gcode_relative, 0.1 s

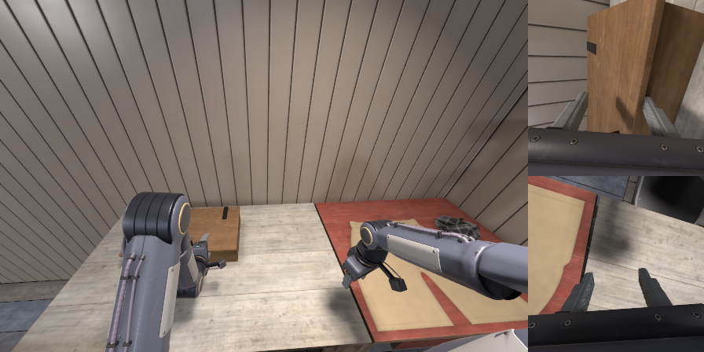R 321 -317 206, 0 0 -100, -34 94 0, 59. L 531 198 136, 90 0 -44, -44 0 -90, 73. Base. Camera 61 -7 796, 83 -6 -56, -8 -100 0

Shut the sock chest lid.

T2 G91 G1 X0.1 Y0.3 Z-1.2 A0.0 B0.0 C0.0 S72.4
